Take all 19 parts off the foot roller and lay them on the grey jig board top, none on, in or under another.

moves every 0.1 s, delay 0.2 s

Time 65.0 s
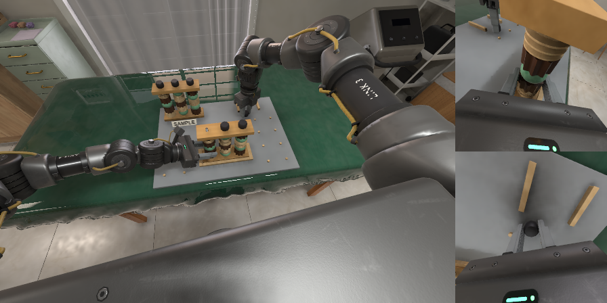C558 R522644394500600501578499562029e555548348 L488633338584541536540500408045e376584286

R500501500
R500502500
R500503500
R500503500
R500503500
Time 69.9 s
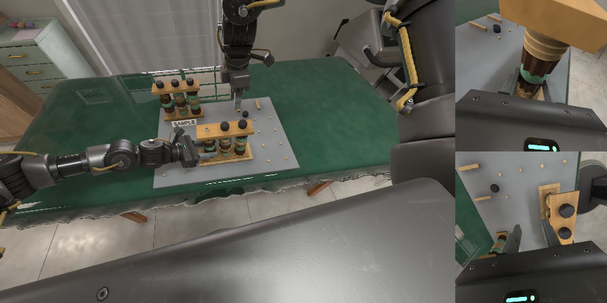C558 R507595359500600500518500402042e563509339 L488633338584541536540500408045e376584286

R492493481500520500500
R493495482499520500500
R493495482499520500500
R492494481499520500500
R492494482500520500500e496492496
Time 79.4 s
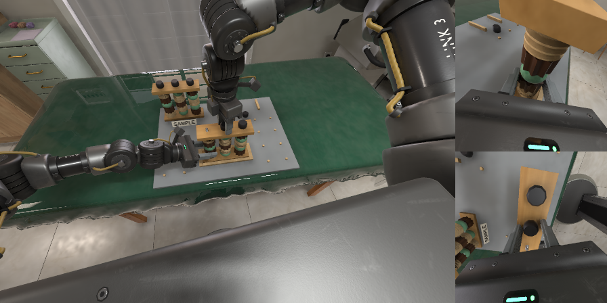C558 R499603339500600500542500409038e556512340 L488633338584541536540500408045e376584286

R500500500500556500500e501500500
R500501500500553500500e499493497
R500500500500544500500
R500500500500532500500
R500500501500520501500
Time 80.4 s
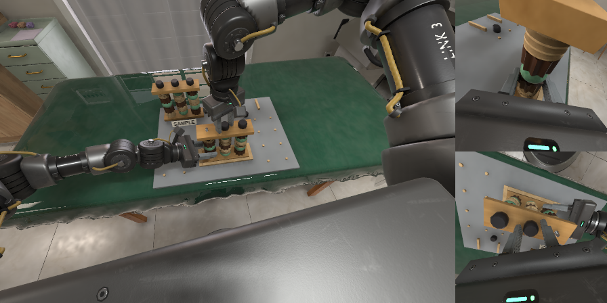C558 R498603339500600500422500438038e556513341 L488633338584541536540500408045e376584286

hold
hold
R500500500500500500493
hold
hold
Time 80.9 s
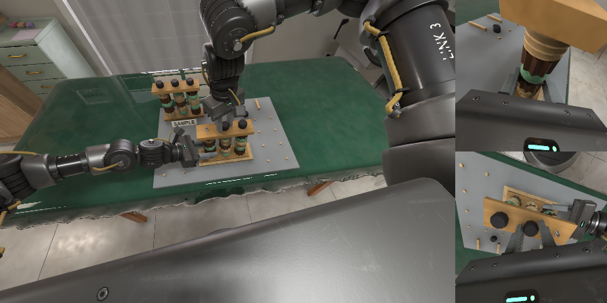C558 R499603339500600500422500437029e556513341 L488633338584541536540500408045e376584286

hold
R499500500500500500493
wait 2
R499499500
R500498500500496500500
R499498500500478500500e500493497
R499498500500459500500
R499498500500448500500
R499498500500445500500e499490496
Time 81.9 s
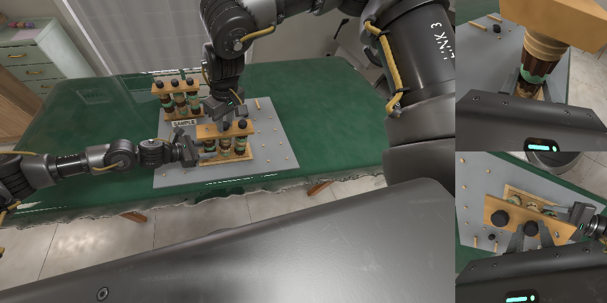C558 R498603339500600500436500423029e556512340 L488632338584541536540500408045e376584286

R500498500500444500500
R500498500500445500500
R500498499500445500500e499491496
R500498499500445500500
R500498499500445500500
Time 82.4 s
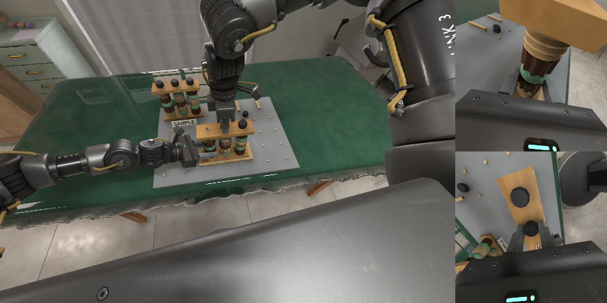C558 R499603339500600500519500402029e555509339 L488632338584541536540500408045e376584286

R500498499500445500500e497490495
R500498499500444500500
R500498499500444500500
R500498500500445500500e497491494
R500498500500445500500
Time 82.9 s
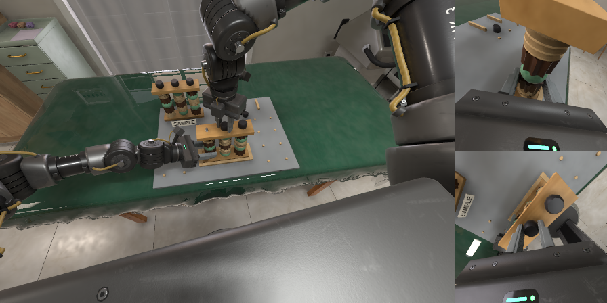C558 R499603339500600500595500470029e554504336 L488633338584541536540500408045e376584286

R500498500500445500500
R500498500500445500500e496491495
R500498500500445500500
R500498499500445500500
R500498500500445500500e495491493
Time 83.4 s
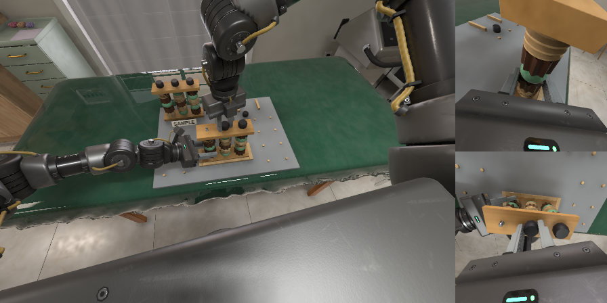C558 R499603339500600500583500555029e552501334 L488633338584541536540500408045e376584286

R500498500500445500500
R500498500500444500500
R500498500500445500500
R500498500500444500500e500498499
R500499500500445500500
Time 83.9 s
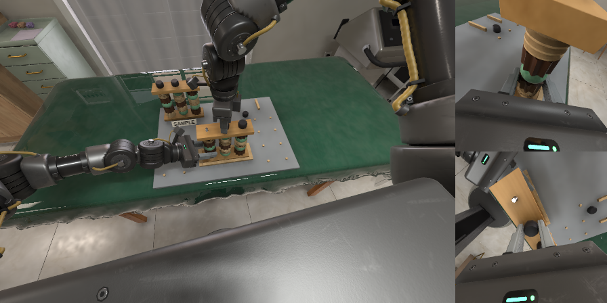C558 R499603339500600500501500600029e550497332 L488633338584541536540500408045e376584286

R500498500500445500500
R500499500500445500500e500499499
R500499500500445500500e503502502
R500499500500447500500
R500499500500456500500
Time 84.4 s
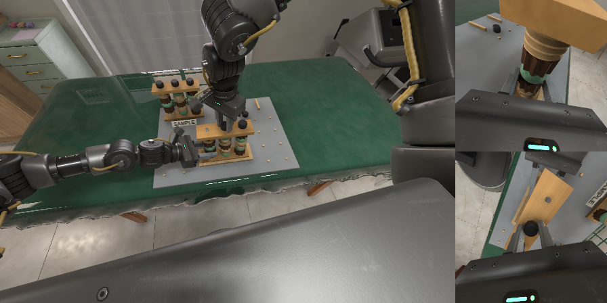C558 R499603339500600500417500556029e550496331 L488633338584541536540500408045e376584286

R500499500500468500500
R500499500500480500500
R500499500500489500500
R500499500500495500500
R500499500500498500500
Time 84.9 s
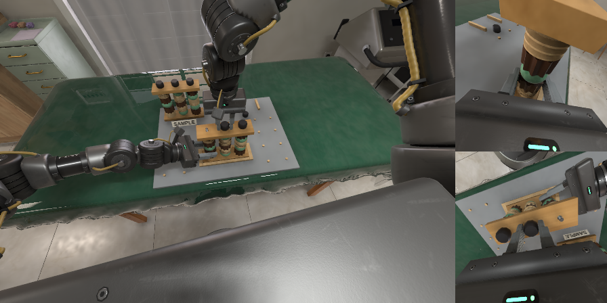C558 R499603339500600500401500488029e549496331 L488633338584541536540500408045e376584286

hold
hold
hold
R500500500500500500515
R500500500500500500510
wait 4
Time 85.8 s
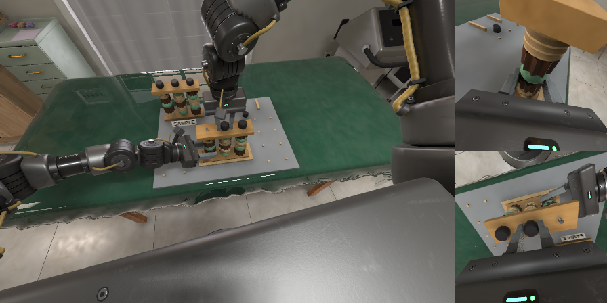C558 R499603339500600500401500485029e549496331 L488633338584541536540500408045e376584286

R500500500500504500500
R500500501500522500500
R500500501500542500500
R500500500500553500500
R500500500500554500500e504505504
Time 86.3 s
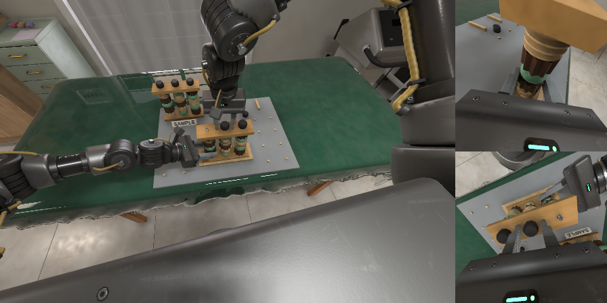C558 R499603339500600500401500515039e550497332 L488633338584541536540500408045e376584286

R501500500500555500500
R500501500500555500500
R500501500500555500500
R500500501500554500500e503505503
R500500501500555500500
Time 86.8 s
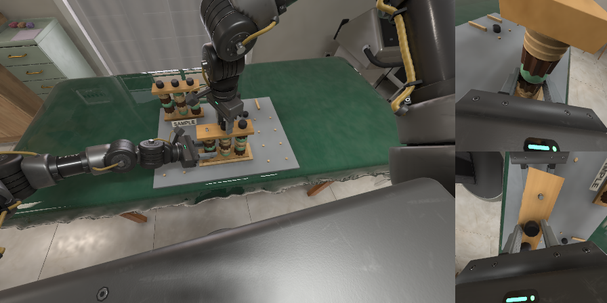C558 R499603339500600500457500590039e552501335 L488633338584541536540500408045e376584286

R500500501500555500500
R500501500500555500500
R501501500500555500500e502506504
R501500500500556500500
R500499500500555500500
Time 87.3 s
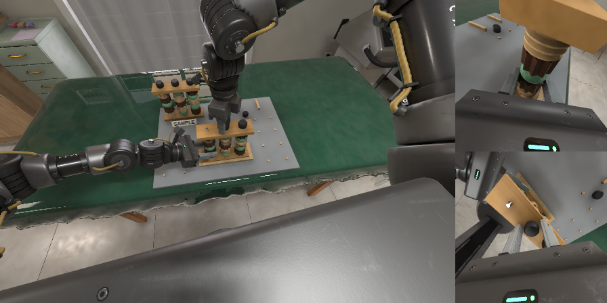C558 R499603339500600500552500586039e554505337 L488633338584541536540500408045e376584286

R500500500500555500500
R500501501500556500500
R500500501500555499500e501506502
R500500500500555499500
R500500500500555500500
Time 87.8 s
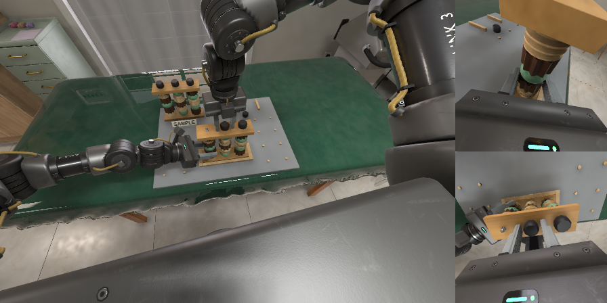C558 R499603339500600500600500504039e555509339 L488633338584541536540500408045e376584286

R500501501500555500500e503506504
R500501501500554500500
R500500500500554500500
R500500500500555500500
R500500500500556500500e501502501
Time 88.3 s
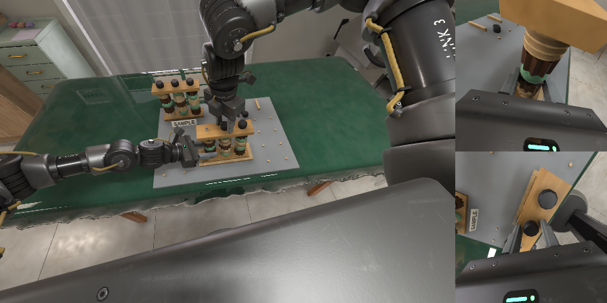C558 R499603339500600500559500420039e556512341 L488633338584541536540500408045e376584286

R500501500500555500500e499494497
R500500500500555500500
R501500500500556500500e501502501
R500500501500554500500
R500501501500544500500
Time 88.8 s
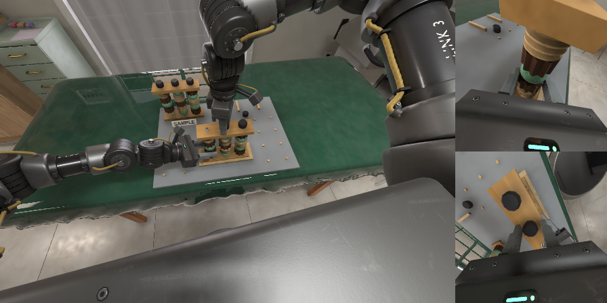C558 R499603339500600500465500406039e556513341 L488632338584541536540500408045e376584286

R500500500500532500500
R501500501500520500500
R500500501500511501500
R500500501500505501500
R500500500
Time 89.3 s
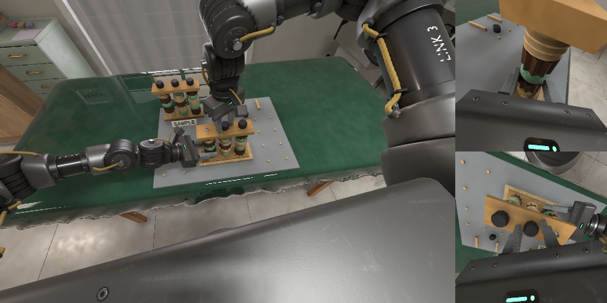C558 R499603339500600500423500437039e557515342 L488633338584541536540500408045e376584286

hold
R500500500499499500493
hold
R500500500500500500500
R500501500500500500493
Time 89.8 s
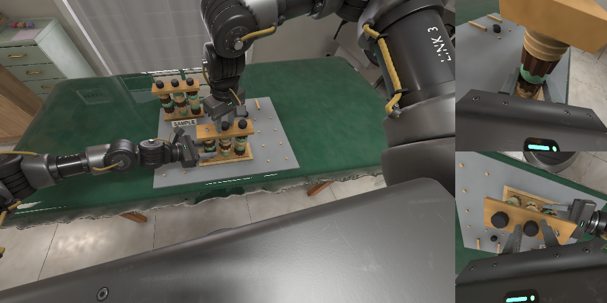C558 R499603339499600500422499437039e557515342 L488633338584541536540500408045e376584286

R500500500500500500493
R500500500500500500493e498496498
hold
R500500500500500500493
hold
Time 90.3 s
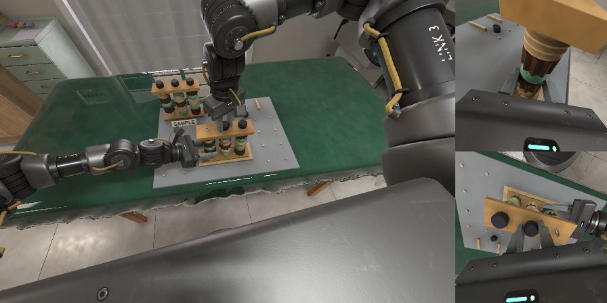C558 R499603339499600500422500437028e557515341 L488633338584541536540500408045e376584286

hold
R500499500
R499498500500497500500
R499498500500478500500
R499498500500458500500
R499498500500448500500
R499498500500445500500e497490496
R499498500500445500500
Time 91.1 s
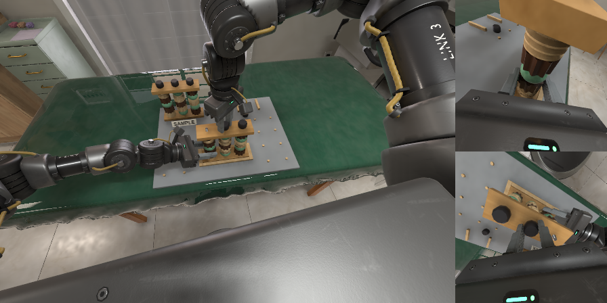C558 R499603339500600500452500413028e557513341 L488633338584541536540500408045e376584286

R499498500500444500500
R500498500500444500500
R500498500500444500500e497490495
R500498500500446500500
R500498500500445500500
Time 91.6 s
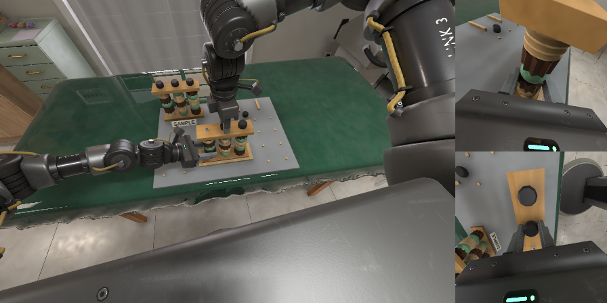C558 R499603339500600499538499407028e556510339 L488633338584541536540500408045e376584286

R500498499500444500500e497490495
R500498499500445500500
R500498499500446500500
R500498499500445500500e498491495
R500498499500444500500
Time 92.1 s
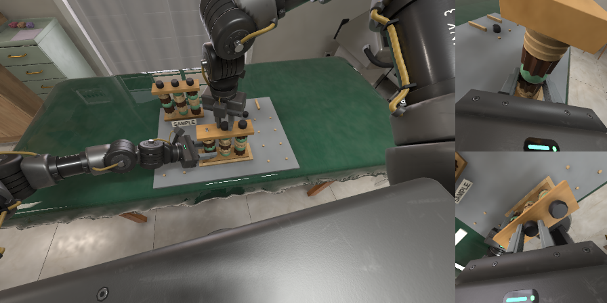C558 R499603339501600500598499479028e554506337 L488633338584541536540500408045e376584286

R500498499500445500500
R501498499500444500500e498490494
R501498499500445500500
R501498499500445500500
R501499500499444500500e497491495
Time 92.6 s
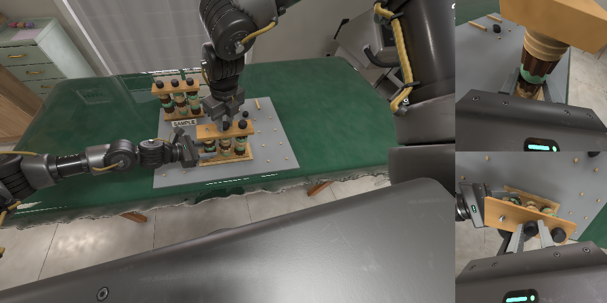C558 R499603339501600501564499577028e552501334 L488633338584541536540500408045e376584286

R501499500499445500500
R501499499500445500500
R501499499500445500500
R501499499499445500500e496492494
R500500500499445500500
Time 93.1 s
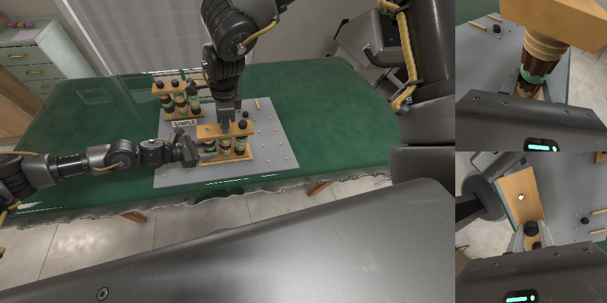C558 R499603339500600501471499596028e551498332 L488633338584541536540500408045e376584286

R500500500500444500500e500501500
R500500500500445500500
R500500500500446500500
R500500500500456500500
R501500500500468499500
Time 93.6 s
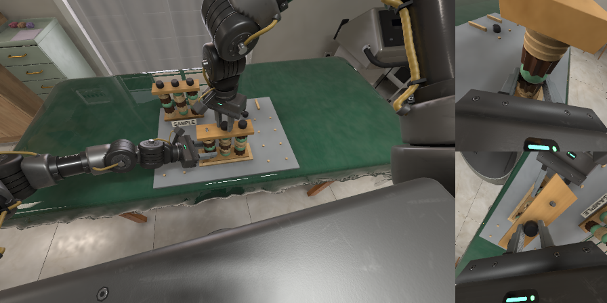C558 R498603339499600500404499529028e550496331 L488633338584541536540500408045e376584286

R501500500500480500500
R501500500500488500500
hold
hold
hold
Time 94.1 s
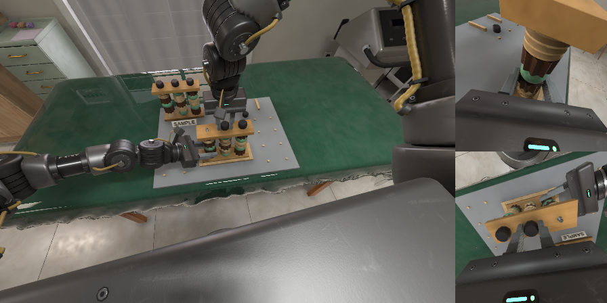C558 R499603339499600500401499485028e550495330 L488633338584541536540500408045e376584286

R500500500
R500501500500500500514
R500501499500500500510
hold
hold
R500500501500504500500
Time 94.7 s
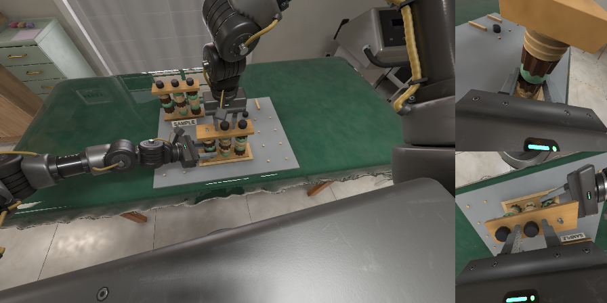C558 R499603339499600500401499485042e549495331 L488633338584541536540500408045e376584286

R500500501500523500500
R500500501500544500500
R500500501500556500500e503506504
R500500501500557500500
R500500500500558500500
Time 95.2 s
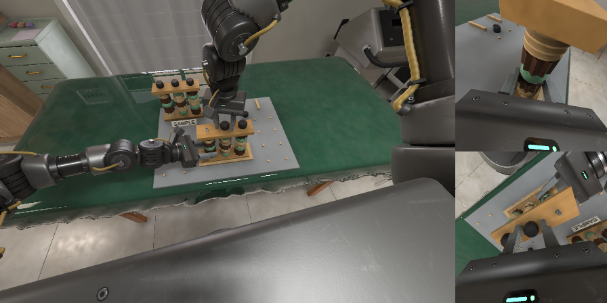C558 R499603339500600500403499526038e550497331 L488633338584541536540500408045e376584286

R501500500500558500500
R501501501500559500500e503506505
R500500501500559500500
R499500500500559500500
R500500500500558500500
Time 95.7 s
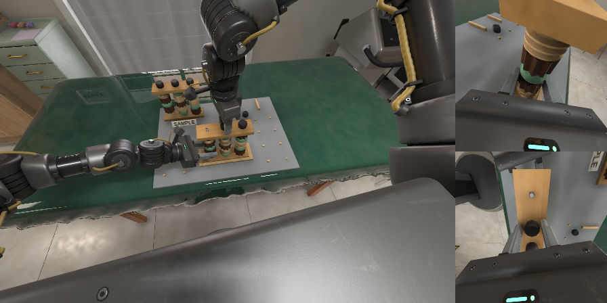C558 R499603339500600501485500599038e552501334 L488633338584541536540500408045e376584286

R500500501500558500500e503507504
R500500501500558500500
R500501500500558500500
R500500500500558500500e503507504
R500500500500558500500
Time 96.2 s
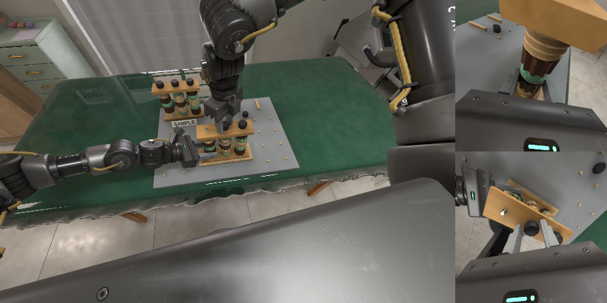C558 R499603339500600500570500571038e553504337 L488633338584541536540500408045e376584286

R500500500500558500500
R501500500500559500500e503507503
R501500501500559500500
R500501500500558500500
R500501501500558500500e501507503
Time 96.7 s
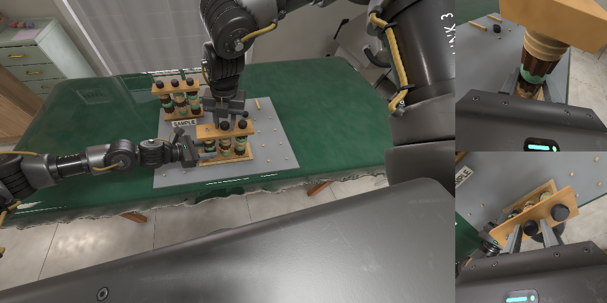C558 R499602339500600500597500475038e555508339 L488633338584541536540500408045e376584286

R500500501500557500500
R500500500500558500500
R500500500500558500500e501506503
R500500500500558500500e499496499
R499500500500558500500e499495498
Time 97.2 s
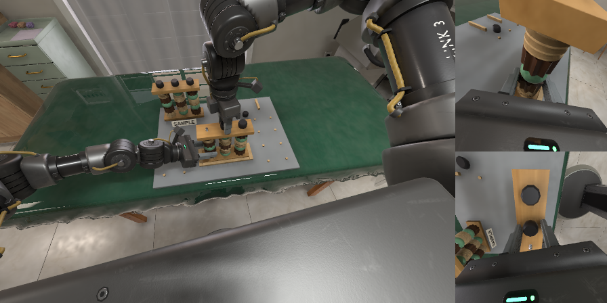C558 R499602339500600500528500404038e556512340 L488632338584541536540500408045e376584286

R500500500499555500500
R500500500499546500500
R501501501500533500500e501503501
R500501500500521500500
R500500500500511500500
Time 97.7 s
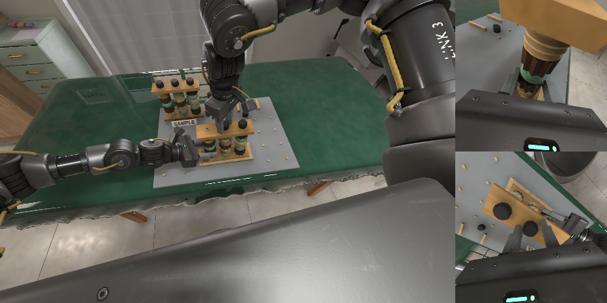C558 R498602339500600500436500423038e556513341 L488632338584541536540500408045e376584286

R500500500500505500500
hold
hold
R500500501500499500493
hold
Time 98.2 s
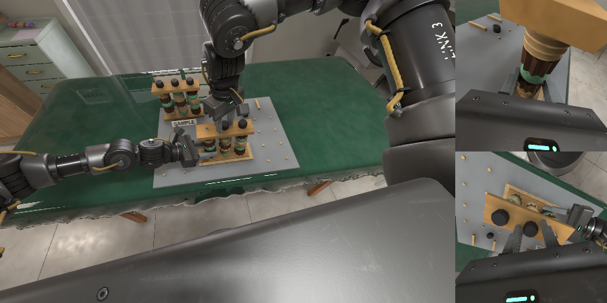C558 R499602339500600500428500430038e557513341 L488632338584541536540500408045e376584286

hold
R500500500500500500493
hold
R500500500500500500493
hold
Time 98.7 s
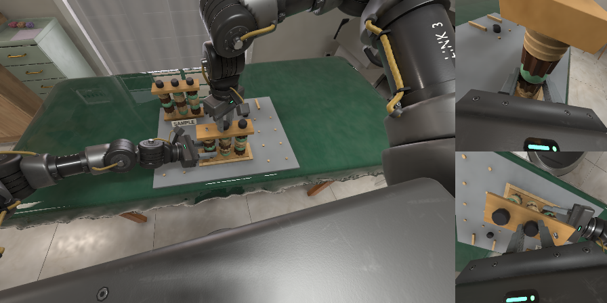C558 R499602339500600500429500430028e557513341 L488632338584541536540500408045e376584286

hold
R500499500
R500498500500496500500
R500498500500477500500
R500498500500456500500
R500498500500444500500e499490496
R500498500500442500500
R500499499500442500500
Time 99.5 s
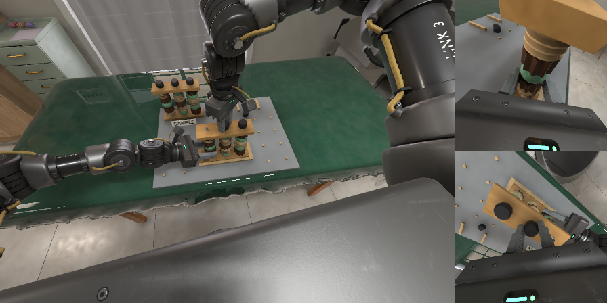C558 R499602339500600500463500407028e556511340 L488632338584541536540500408045e376584286

R500499499500442500500e498491496
R499499499499442500500
R499499499500442500500
R500499499500441500500e497491495
R500499499500442500500
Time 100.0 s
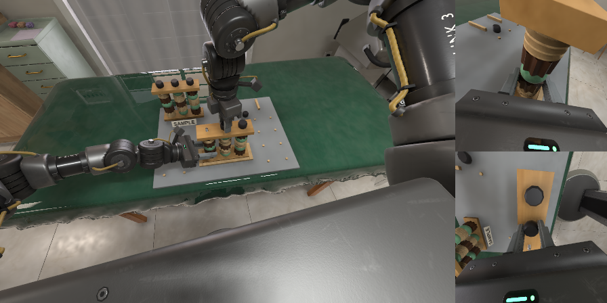C558 R499603339500600500553500415028e555508338 L488633338584541536540500408045e376584286

R500499498500442500500
R500499498500442500500e495491495
R500499499499441499500
R500499499499442499500
R500499499500442500500e496491494
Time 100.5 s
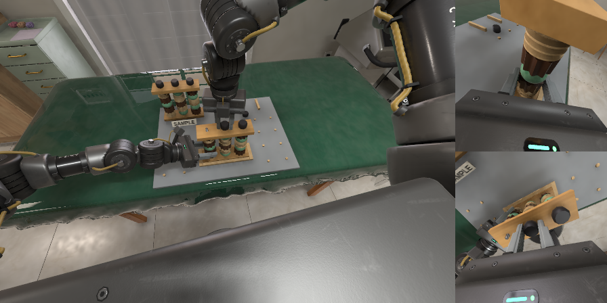C558 R499602339500600500600500503028e554504336 L488633338584541536540500408045e376584286

R500499499500441500500
R500499499500441500500
R500500499500442500500
R500500499500442500500e495490493
R500499500500442500500
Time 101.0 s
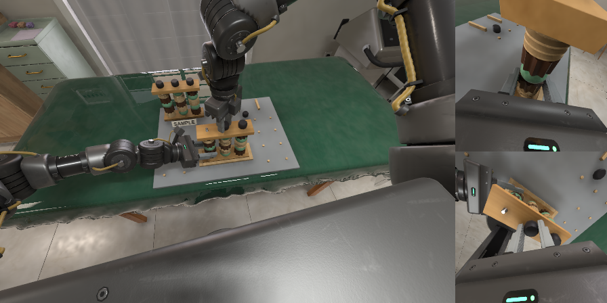C558 R499602339500600500539500592028e552500334 L488633338584541536540500408045e376584286

R500499500500442500500
R501499500500442500500
R500499500500441500500
R500499500500442500500e501500500
R500499500500441500500
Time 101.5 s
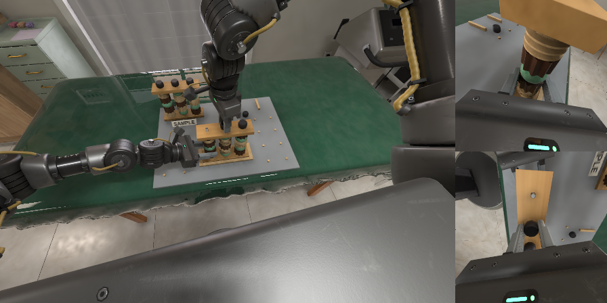C558 R499602339500600500449500586028e550496331 L488633338584541536540500408045e376584286

R500499500500444500500
R500499500500454500500
R500499500500466500500
R500500500500479500500
R500500500500489500500
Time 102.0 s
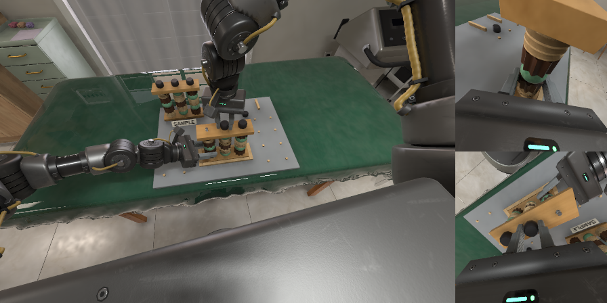C558 R499602339500600500400500506028e549495330 L488632338584541536540500408045e376584286

R500500500500495500500
hold
hold
hold
R500501501500500500515
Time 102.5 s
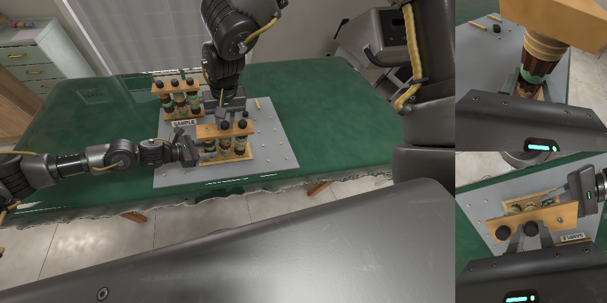C558 R499602339500600500401500485028e549495330 L488632338584541536540500408045e376584286

R500501501500500500510
hold
hold
R500500500500504500500
R500500500500523500500e501500501
R500500500500544500500
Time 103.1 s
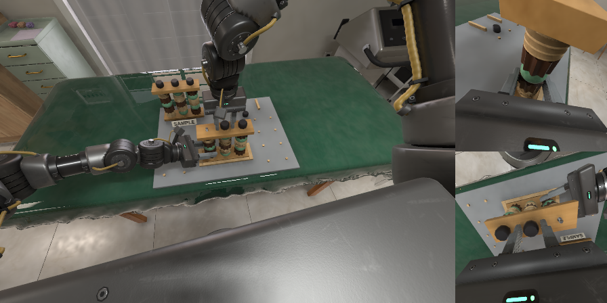C558 R499602339500600500401500487038e549495330 L488632338584541536540500408045e376584286

R500500501500555500500
R500500501500559500500
R500501500500559500500e504506505
R501501500500558500500
R501500500500558500500
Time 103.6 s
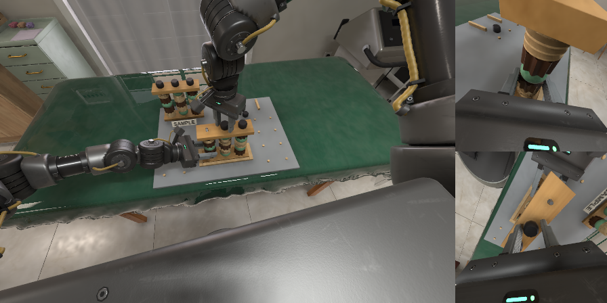C558 R499603339500600500429500571038e551498332 L488633338584541536540500408045e376584286

R501500501500558500500
R500500501500559500500e503506504
R500501500500558500500
R500501500500558500500
R500500500500558500500
